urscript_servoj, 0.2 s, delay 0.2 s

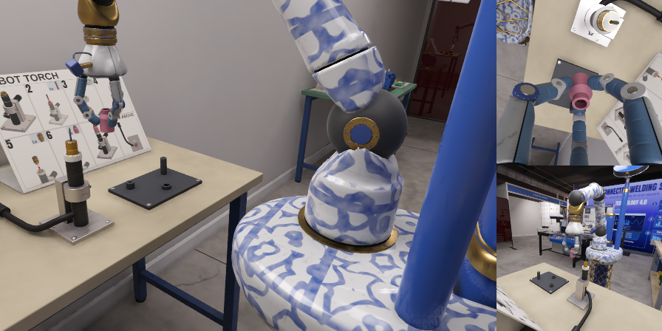R joints -4 31 -2 84 1 65 14, 574 18 229, 1 0 -100, 97 -22 1, 24, tips 0 -17 146, 17 10 146, -19 11 147. Torso joints 531. Camera -16 543 450, 40 -83 -38, -88 -46 7
servoj([-0.0649, 0.5373, -0.0417, 1.4626, 0.0211, 1.1353, 0.2464])
rq_move(213)
set_thumb([0.000, -0.017, 0.146])
set_index([0.017, 0.010, 0.146])
set_middle([-0.019, 0.011, 0.147])
set_torso([0.531])

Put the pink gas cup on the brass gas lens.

servoj([-0.1564, 0.5616, 0.0141, 1.3042, -0.0035, 1.2714, 0.2273])
rq_move(240)
set_thumb([0.000, -0.009, 0.143])
set_index([0.009, 0.005, 0.143])
set_middle([-0.009, 0.005, 0.142])
